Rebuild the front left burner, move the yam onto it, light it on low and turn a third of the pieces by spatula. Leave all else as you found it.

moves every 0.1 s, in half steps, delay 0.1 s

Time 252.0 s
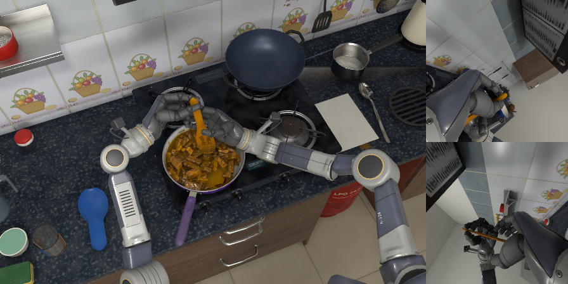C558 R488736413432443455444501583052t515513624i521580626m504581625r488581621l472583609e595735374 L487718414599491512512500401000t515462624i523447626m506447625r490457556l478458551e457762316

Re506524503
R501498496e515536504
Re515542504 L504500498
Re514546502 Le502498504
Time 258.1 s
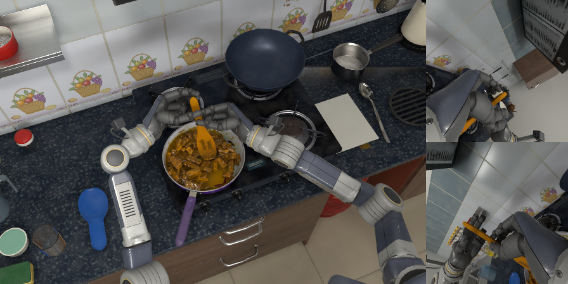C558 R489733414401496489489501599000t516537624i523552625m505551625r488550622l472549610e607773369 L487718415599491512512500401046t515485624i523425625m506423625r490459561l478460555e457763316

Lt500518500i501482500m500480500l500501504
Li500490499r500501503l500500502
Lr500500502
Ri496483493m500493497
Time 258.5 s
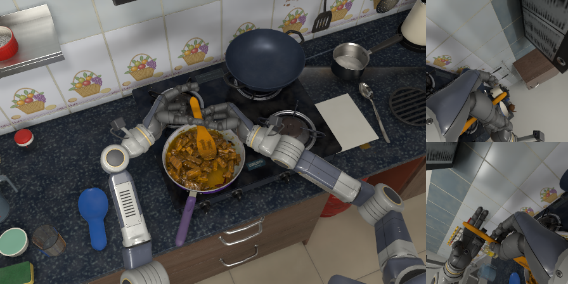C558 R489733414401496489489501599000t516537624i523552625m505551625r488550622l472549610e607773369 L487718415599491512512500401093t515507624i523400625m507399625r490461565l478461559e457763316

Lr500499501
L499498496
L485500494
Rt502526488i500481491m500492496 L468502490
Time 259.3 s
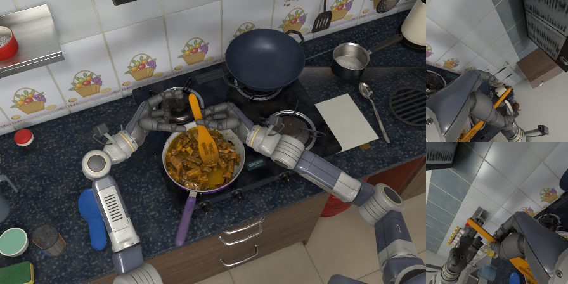C558 R489734414401496489488502599000t516538624i518553626m504550625r488548621l472549610e607773369 L475721410599498513513499401093t515508624i523399625m507399625r490460566l478461559e454761313

R507506525500502500500 L482534442492496535500
R510504533498506500500t501525488i501480491r500499500 L486536441490496536500e463502450
R513506539494508503500 L489538443491496538500
R516506542492510503500 L493540444493496537500
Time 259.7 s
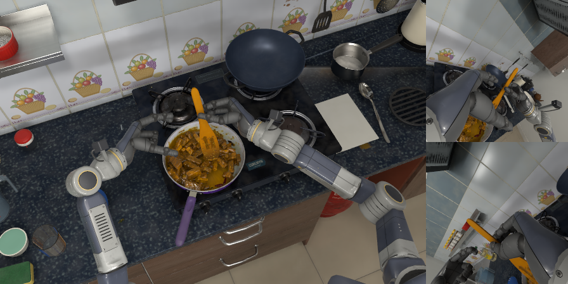C558 R491735421400496491491503600000t516538624i520553626m504551626r488548621l472549610e608771370 L471730398595526516517497402093t515508624i523399625m507399625r490460566l478461559e446762303

R518504544493514505500 L500542450493496537500
R518504542491518505500t500525489r501497498 L505544457493496537500
R520504542489520506500 L511548464492496535500
R520502542489520506500 L516554468492494535500e486500468
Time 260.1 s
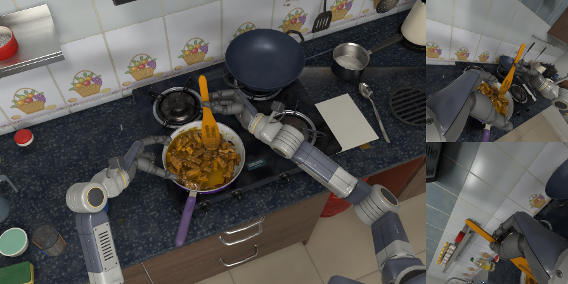C558 R494736431400492503502509600000t516538624i521553626m504551626r488548621l472549610e605774369 L470741388584552517522497402093t515508624i523399625m507399625r490460566l478461559e440764293

R520502542490518503500r500498499 L520556471491494538500
R521502540490518503500 L523556473491496538500
R524502541489520506500 L525556475492496535500
R521502540489520506500 L525556475492496535500
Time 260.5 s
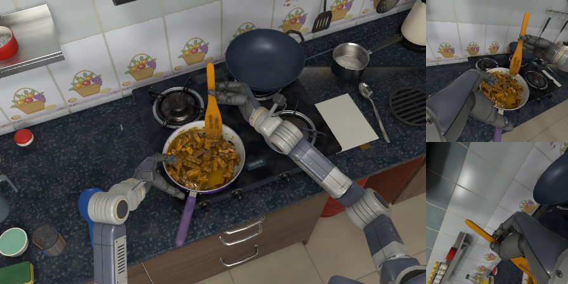C558 R498737441402490517515517597000t516538624i521553626m504551626r488549621l472549610e600776367 L473755382566573516527497404093t515508624i523399625m507399625r490460566l478461559e438764286

R517502536491516505500 L523558475493496537500
R514502530493514505500e515462520 L523558475493496537500e493490489
R512500519494510503500e534448526 L521548477492496531500
R513500510e522466515 L518536484495496523500
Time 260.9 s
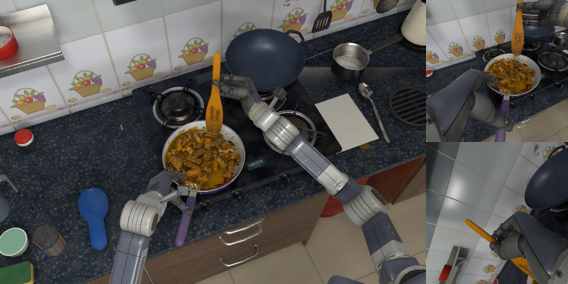C558 R501738449405488529526524593000t516538624i521553626m504551626r488549621l472549610e598774368 L477768376543589513531499405093t515508624i523399625m507399625r490460566l478461559e436764282

Rt499525489e505488505 L513520490498498514500
hold
L502500498
hold
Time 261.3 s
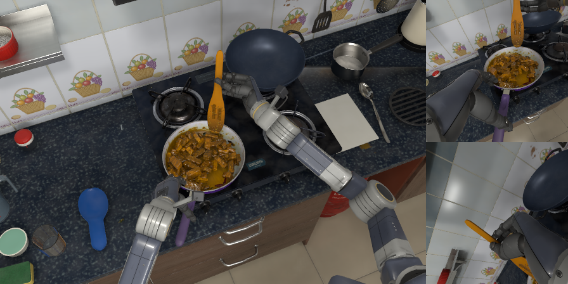C558 R502738450405488530527525593000t516538624i521553626m504551626r488549621l472549610e601770370 L478772375535593512532500405093t515508624i523399625m507399625r490460566l478461559e436763282

L502498498
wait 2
L503498494 B502500500
L505500489 B504500500
L506500487 B507500500
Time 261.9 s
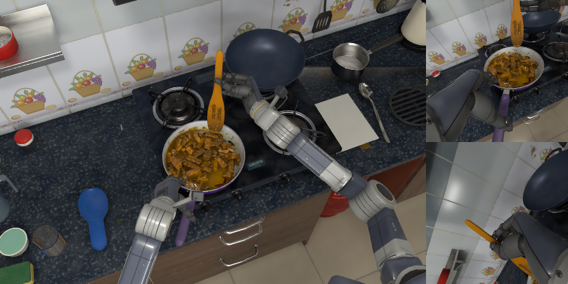C558 R502738450405488530527525593000t516538624i521553626m504551626r488549621l472549610e601770370 L478772375535593512532500405093t515508624i523399625m507399625r490460566l478461559e436763282

L508500485 B509500500
L510500481 B510500501
Rt498525489 L509500477 B512500501
L513498472 B514500500
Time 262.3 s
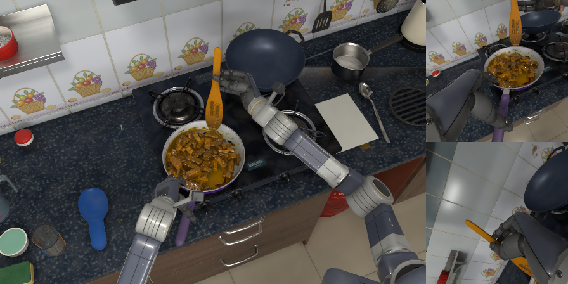C558 R500738454405488530527526593000t516538624i521553626m504551626r488549621l472549610e600770374 L478773375535593512532500405093t515508624i523399625m507399625r490460566l478461559e434764283

L513498472 B514500500
L513498472 B515500501
L514498470 B516500501
L514498470 B515500501
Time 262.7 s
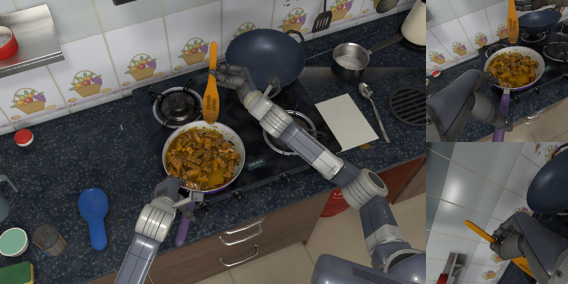C558 R498738460405488530526525593000t516537624i521553626m504551626r487549621l472549610e597770380 L478772375535593512532500405093t515508624i523399625m507399625r490460566l478461559e432765286

L513500472e498498488 B515499500
L513498472e496496486 B514499500
L513498474 B513500501
L511498476498502500500 B512500501
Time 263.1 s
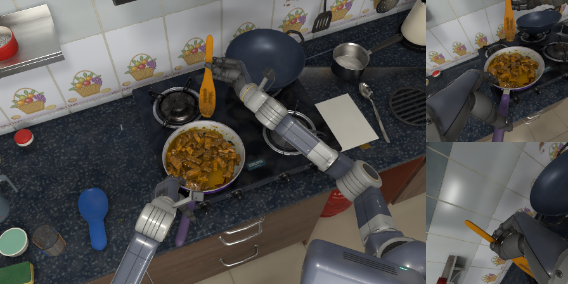C558 R495738466405488530526525593000t516537624i521553626m504551626r487549621l472549610e595770386 L478772375536593512533500405093t515508624i523399625m507399625r490460566l478461559e429766288

L509498479 B511500500
L508500483500500500500 B509500500
L506500487 B506500500
L505498489 B504500500
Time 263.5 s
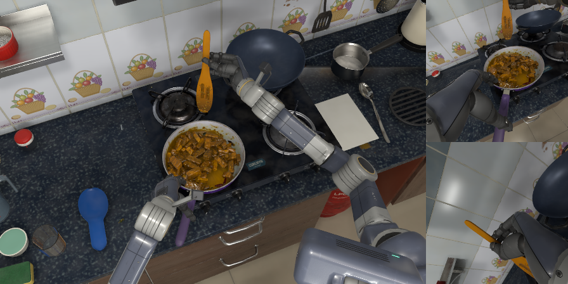C558 R493738470405488530526525593000t516537624i521553626m504551626r487549621l472549610e593770390 L478772375536593512532500405093t515508624i523399625m507399625r490460566l478461559e427766291

R503496496
hold
hold
hold
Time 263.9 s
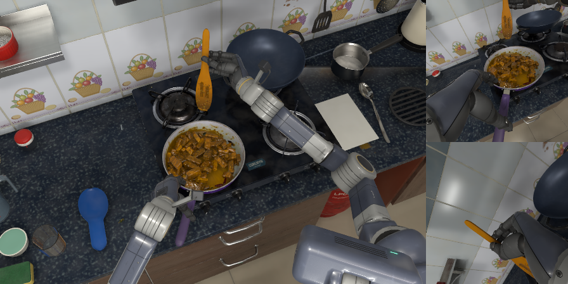C558 R493738471405488530526525593000t516537624i521553626m504551626r487549621l472549610e593770391 L478772375536593512532500405093t515508624i523399625m507399625r490460566l478461559e427766291

hold
R481502492502484500500 L504516498
R464502487502470502500 L504532498
R468502488502472502500t497525490 L504538499
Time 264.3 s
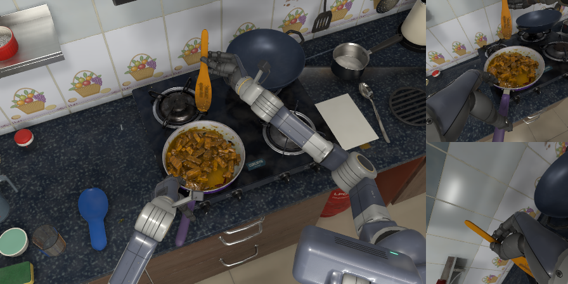C558 R491738470404488525522525594000t516537624i521553626m504551626r487549621l472549610e593768392 L478774375536593512532500405093t515508624i523399625m507399625r490460566l478461559e427767291

R470502486502474502500 L504538499
R474502487502476502500e516402518 L504538499
R476504487500482502500e504376514 L502530500e509516495
R480506488500488502500 L502518498e503508494
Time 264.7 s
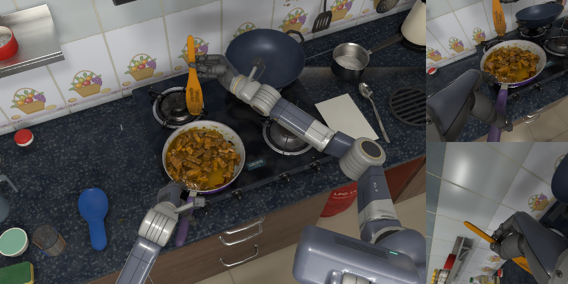C558 R483739467401487504501524597000t515537624i521552626m504551626r487549621l472549610e596754396 L479783375536593512532500405093t515508624i523399625m507399625r490460566l478461559e429774288

R495500495502490500500 L501512496
R504492501502492500500 L499512496
R500496498500490500500 L502512498
R491502491500488500500t499526488 L504512499
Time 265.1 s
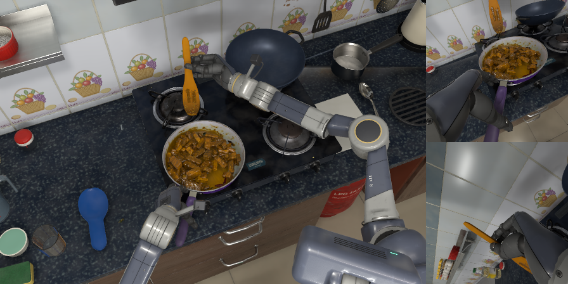C558 R480739466401485496492522597000t515537624i521552626m504551626r487549621l472549610e591727394 L479787375536593512532500405093t515508624i523399625m507399625r490460566l478461559e430777286

R480502488502482500500 L502516500500502500500
R468502484502472502500 L502522502500504500500
R461504479502466502500e433530497 L502518504500506500500
R461512479502464502500e429562495 L502508504500506500500
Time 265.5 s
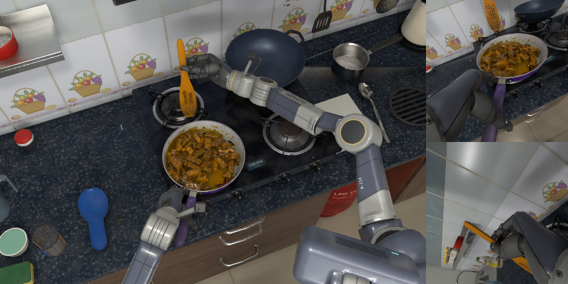C558 R476739464403485482479521595000t515537624i521552626m504551626r487549621l472549610e583725393 L479790376536593511531500405093t515508624i523399625m507399625r490460566l478461559e431779285

R474526485500474502500e437568494 L504502501500504500500
R491542489500488500500e467558498
R501540496 Lt499499500
R506530497 Li501499500
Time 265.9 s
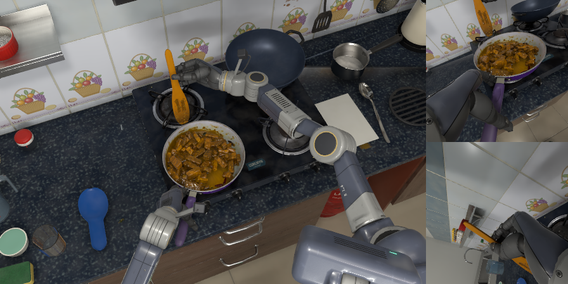C558 R469745460408485463461520590000t515537624i521552626m504551626r487549621l472549610e572736392 L479792376536593510528499404093t516508624i523400625m507399625r490460566l478461559e432779285

R505538489
R506552483
R510550483
R511544478
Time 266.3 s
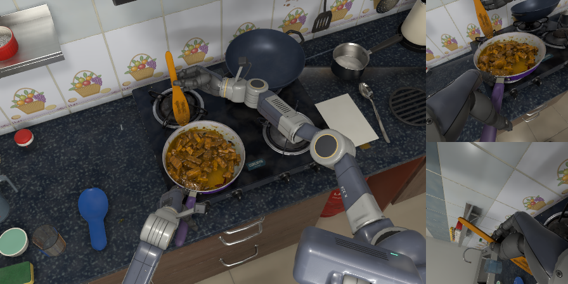C558 R470751459408484464461519590000t516537624i521552626m504551626r487549621l472549610e573740393 L479791376536593510528499404093t515507624i524399625m507399625r490460566l478461559e432779285

R513538476498498498500
R513532476t496525489 L502498500
R514526472496500497500l501498499 Li501498500
R518518465 Lt500501500
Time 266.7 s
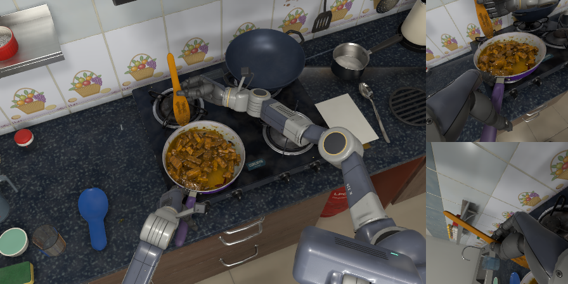C558 R472758455409484463460520590000t516537624i521551626m504551626r487550622l472550610e579741395 L479791376536593510528499404093t515507624i524400626m507399625r490460566l478461559e432779285

R521512463494500497500e547490506
R522504467492500497500e543490505
R520500469491500495500t500527489i499484493m500494497l500499500e538484501 Li501497499
R520500469491500495500 Lt500495501i500498499m500502500
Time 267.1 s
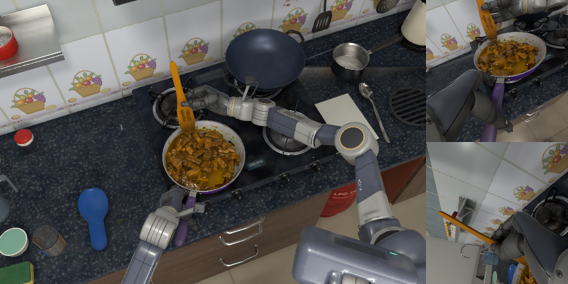C558 R476761449408484464461525589000t513536624i521550625m504550625r487550622l473549609e589738396 L479791376536593510528499404094t515509624i524400626m507399625r490460566l478461559e432779285

R517502474492500497500t501527488i499483492l499500500 Lt500490502i500501500m500504500r500500497l501500498
R514502480494498497500 Lt500489502i500501500m500505500
R512498480496498499500 L502500500500502500500t499494501m500502500r500500497l501500497
R513494476t502527488i498485492r501498499 L502500498t499499500m500499500r500500497
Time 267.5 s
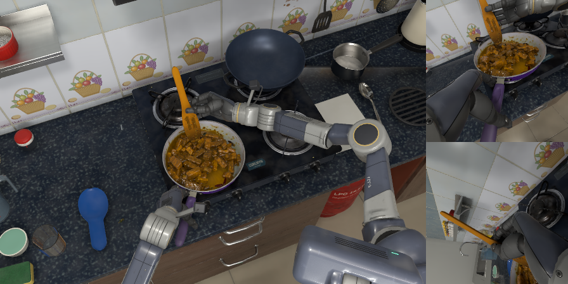C558 R479762443408485465462532587000t513535624i522550625m503550625r487549621l472549609e597735396 L479791376536593510528499404082t516500626i523403627m506404625r490460563l479461557e432779285

R514488472 Lt498502499i501497499m500498500l500500498
R514482470500500500500 Lt498503499m500498500r500499498l500499498
R514478472t503528488r500498499 Lt498504499m500498500
R515478474 Li501496499r499499500l500499500
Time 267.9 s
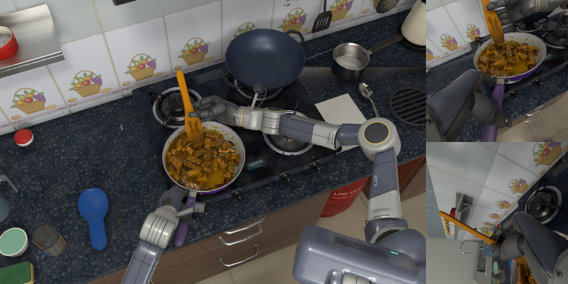C558 R481759438407485465462533586000t513536624i522550625m503550625r488550622l471549609e602734396 L479791376536593510528499404084t517502625i523403627m507402625r491460561l479460555e432779285

R505488491 Lt499503500r499500502l500500502
R492502515 Lm500499500l500501502
R485518524 Lr500500502l500501502
R487528524t504528489 Lt499498500i501500500
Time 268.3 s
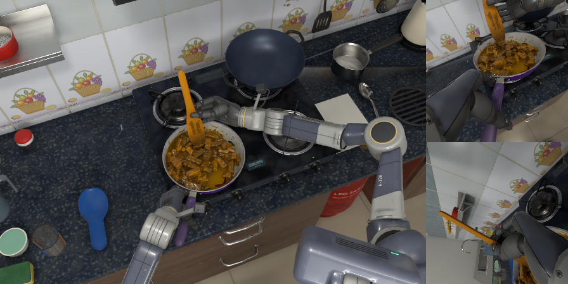C558 R482758438408485465462533586000t513536624i522550625m503550625r488550622l471549609e601733395 L479791376536593510527499404091t516506625i523400626m507400625r490459562l478460556e432779285

R497522508 Lt499493501i500502500m500503500r500500499l501500499
R510508487 Lt499492501i500503500m500504500r500500497l501499498
R517494474 L504498498t499495501i500501500m500502500
R516490470t505528488 Lt499499500i501498499m500499500r500500497l500500498
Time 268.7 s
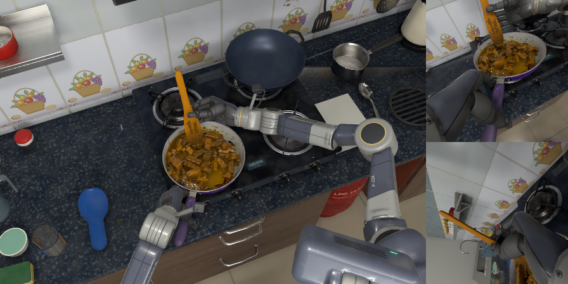C558 R481762439408485465462533586000t513536624i522551625m503550626r488550622l472549609e600735396 L479792376536593510528499404084t516502625i523403627m507402625r490459561l479460556e432779285

R516488472 Lt499502500i501496499r500499498l500500498
R516484472 Lt499503500m500498500r500499500l500500499
R514480472 Lr500500502l500500501
R515476474500500500500 Ll501500502
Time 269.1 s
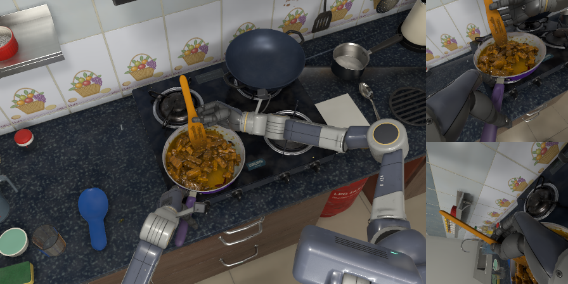C558 R484759433407485465462533586000t514536624i522551625m503550626r488550622l472549609e607735395 L479791376536593510528499404086t516504625i522402627m507402625r490459559l478460554e432779285

R510474485 Lt499499500r500500502
R501468494 Lt499497500i501499499m500501500
R496460502 Li501500500r500500499l500500499
R495450505 Lt499499500i501499499r500500498
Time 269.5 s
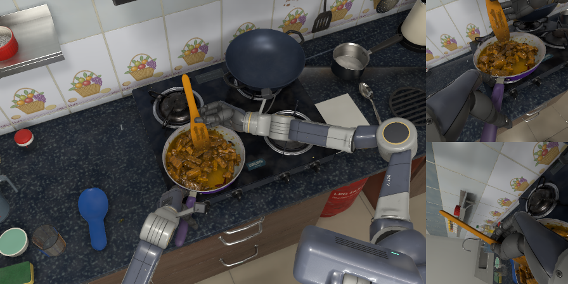C558 R486754430407485465462533586000t514536624i522551625m503550626r488550622l472549609e610732394 L479791376536593510528499404086t516503625i522402627m507401625r490459561l479460556e432779285

R491446507502498502500 Lt499501500m500499500
R485448508506496503500 Lt499502500i501497499r499500500
R481460511513496504500 Lt499502500r500500501l500500501
R479476511515496506500t506528487i497483492l501499499 Li501496499r500500502l500500502
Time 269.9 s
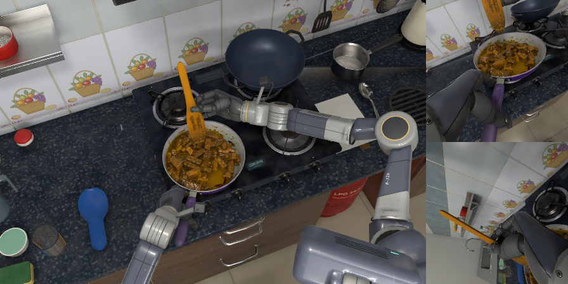C558 R483742433408485463460530587000t514536624i522551625m503550626r488550622l472549609e605722393 L479791376536593510528499404087t516504625i522403627m507401625r490459560l479460554e432779285

R485490508511498505500 Lt499499500i501497499
R494498501504498503500 Lt499495501i501500500m500502500l501500500
R502498498 Lt499494501m500503500r500499498l501500498
Lt499496501m500502500
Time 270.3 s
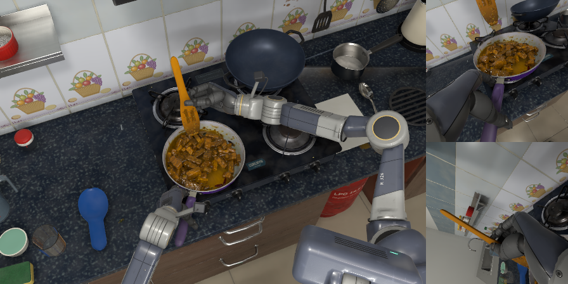C558 R480740434409485460458523588000t515536624i523551625m503550626r488550621l472548609e602723394 L479791376536593510527499404087t516504625i522402627m507401625r490459562l478460556e432779285

Lt499499500i501499499m499500500r500500497l500500498
Rt505527488m501493496l499500500 Lt499501499i501498499m500498500l500499499
Lt499502499r499500500
L502500500i501497499m500498500r500500501l500500501
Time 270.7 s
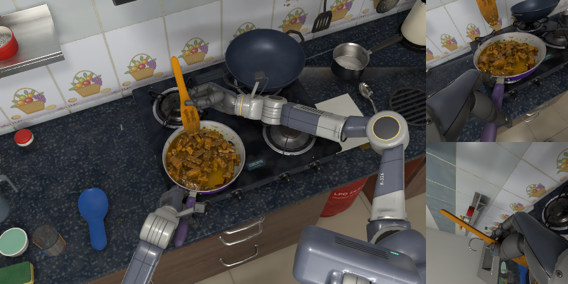C558 R480740434410484460458523588000t515536624i523551625m503550626r488550621l472549609e602723394 L479791376536593510528499404084t517502626i522402627m506402625r490459559l479460554e432779285

Lt498503500r500500502l500501502
Lr500501503l501501502
Lt499502500i501496499m500499500l501501502
Lt499499500i501497499
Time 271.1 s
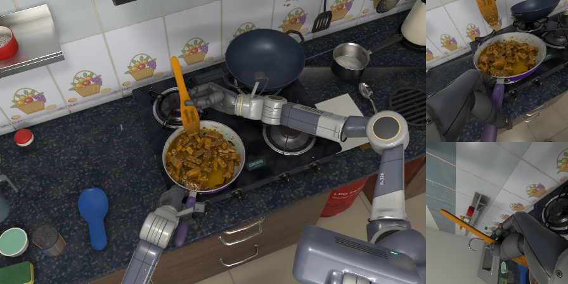C558 R480740434410484460458523588000t515536624i523551625m503550625r488550621l472549609e602724394 L479791376536593510528499404089t516505625i522403627m506401625r490459561l478460555e432779285

R504500498 L502496498500498500500t499495501i501499500m500502500
R505502495502502502500 L499486494500494500500t499492501i501502500m500504500r500499498l500499498
R507502495504502501500i496482491l501500500 L497466492500492500500i501501500m500503500r500500497
R507502493506500501500 L495432495502494500500t500498500i500499499r500500497
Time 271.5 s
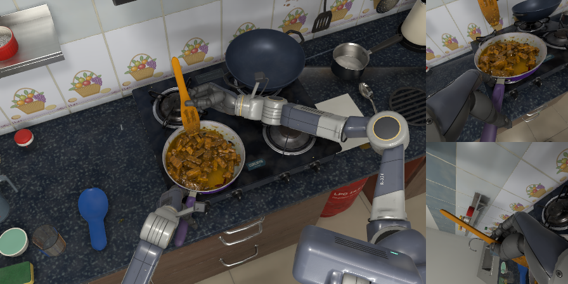C558 R480740434409484461458522588000t515536624i523551625m503550625r488550621l472549609e603724394 L479790376536593510530499405085t515502626i523402627m506402625r490459562l479460556e432779285

R509504491506500503500 L494408501503498496500t500509499i500496499m500496500r500500503l500501502e476446529
R509506491506502503500 L487406512506498483500r500501504e483458522
R509506491508502503500 L484412520511498472500e496484515
R509506491511500505500 L481420525514498466500r500500502l500500502e503502510
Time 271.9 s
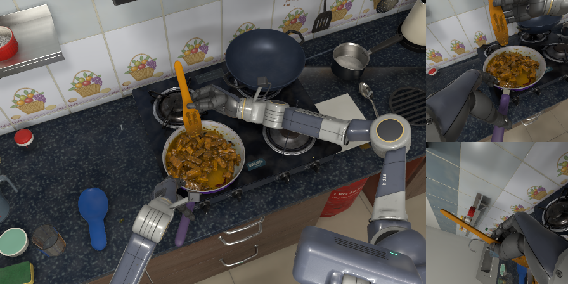C558 R481742433409485461458518589000t515536624i522551625m503550625r488550621l473549609e606729394 L477773377541590514533500406091t515506625i523400626m506400626r490459562l478461556e428770289

R511506489509500505500 L481428527514498466500r500500502e506510513
R509506489509502505500 L480432529514498466500r500500502e506510515
R509508491508502503500 L482432529513498464500l501500502e506510517
R511508491508500503500 L481432527513498464500r500500501e504506518
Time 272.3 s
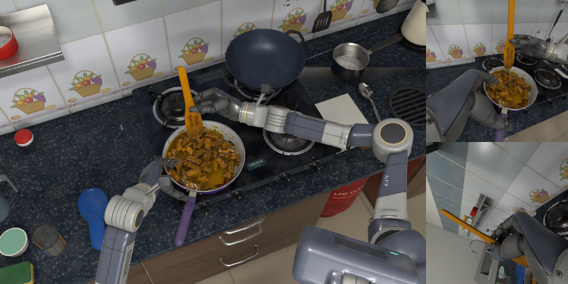C558 R483743431409485460459510591000t515536624i522551625m503550625r488550621l473549609e609735395 L473756384562575523534501406093t515508624i524399626m506399626r490460565l478461558e428771292

R511506489511500505500 L484432528514496466500
R511508489511502505500 L486432532516496466500
R511506491509502505500 L491434539515498464500
R509506493506500503500 L498440549513498464500
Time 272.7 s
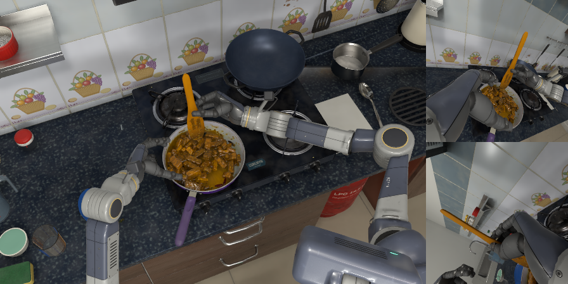C558 R485745429410485460459502591000t515536624i522551625m503550625r488550621l473549609e611741395 L470741391578554531536501407093t515508624i524399626m506399626r490460566l479461560e429772297

R507506493504500501500 L505446558514496466500
R507504493504502501500 L513454567514496466500e518502548
R505502493506502503500 L520458574514498466500
R503502496 L522460574514498468500
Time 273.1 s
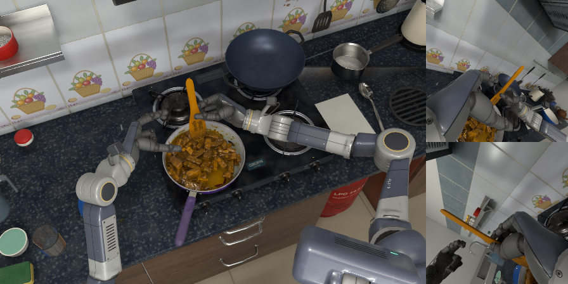C558 R486747428409485460460498592000t515536624i522551625m503550625r488550621l473549609e613746394 L471728404589528537538501408093t515508624i524399626m506399626r490460566l479461560e433772307

R504500498 L521464570512496470500
L519470556509496477500
Ri497481491r500497499 L515478538508498483500
L508488517505498491500
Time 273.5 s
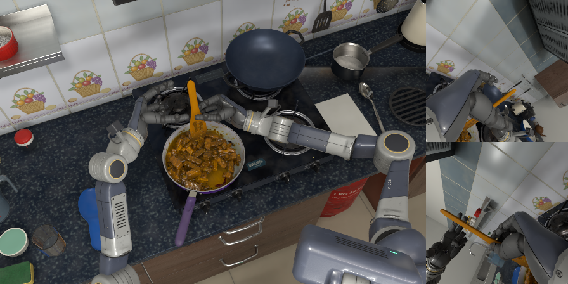C558 R487747428409485460460496592000t515536624i522551625m503550625r488550621l473549609e613747394 L475719419592505539539500408093t515508624i524399626m506399626r490460566l479461560e439773318

hold
hold
hold
L502498498
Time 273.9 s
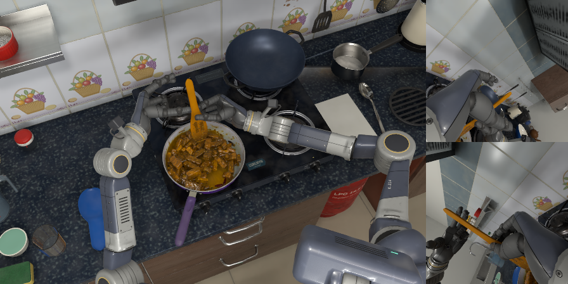C558 R487747428409485460460496592000t515537624i520552626m503550625r487548621l473549609e613747394 L476718422592501540540500408093t515508624i524399626m506399626r490460566l479461560e440773320

hold
hold
L502496498
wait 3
L507500505495500493500t500493500i500505500m500505500
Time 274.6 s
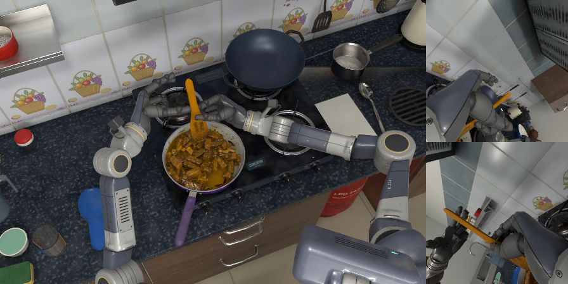C558 R487747428409485460460496592000t515537624i520552626m503550625r487548621l473549609e613747394 L476718422592501540540500408093t515508624i524399626m506399626r490460566l479461560e440773320

L512502513492500487500t500487500i500511500m500511500
L516504518492500487500t500488500i500510500m500512500
L519502520493500489500t500488500i500509500m500512500
L520500514t500487500i500510500m500512500e504490512
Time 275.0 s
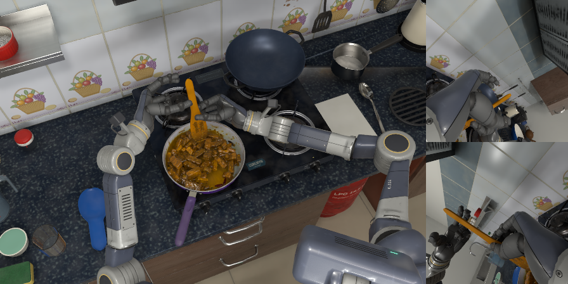C558 R487747428409485460460496592000t515537624i520552626m503550625r487548621l473549609e613747394 L478718425592496540540493408072t515496624i523409626m506409626r490460566l479461560e441773322

L519498508t500487500i500510500m500512500
L516498502t500489500i500510500m500512500
L514498500500500500500t500491500i500511500m500505500
Lt500498500i500506500m500506500
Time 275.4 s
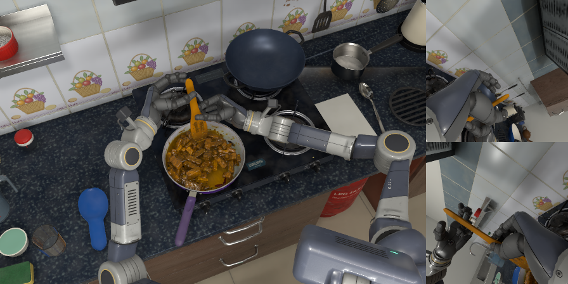C558 R487747428409485460460496592000t515537624i520552626m503550625r487548621l473549609e613747394 L481718428591494540539491409044t515482624i523421626m506424626r490460566l479461560e442771324

L504498498t500498500i500506500
Lt500499499i500503499m500503499
Lt500491498i500507498m500505498r500500498l500500498
Rt504527488m501494497 Lt500499500i500502500m500502500r500499500l500501500
